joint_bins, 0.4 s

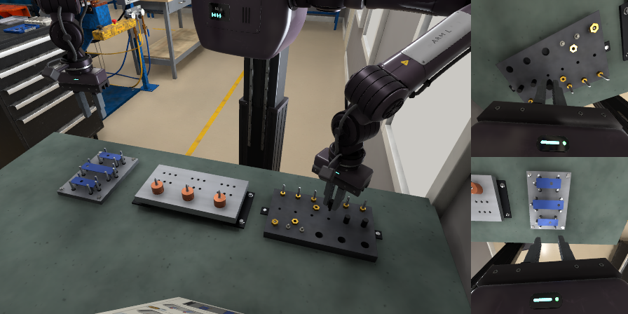R joints 119 62 -129 120 -72 5 124, 403 -282 183, 0 0 -100, 34 -94 0, 34. L joints 88 88 -116 122 -66 -14 104, 311 366 78, 0 0 -100, -29 -96 0, 12. Torso joints 837. Base. Camera 824 395 571, -69 -38 -61, -49 87 0

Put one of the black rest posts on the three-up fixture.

128 128 128 128 128 128 128 79 136 120 141 141 107 134 153 0 128 128 128 128
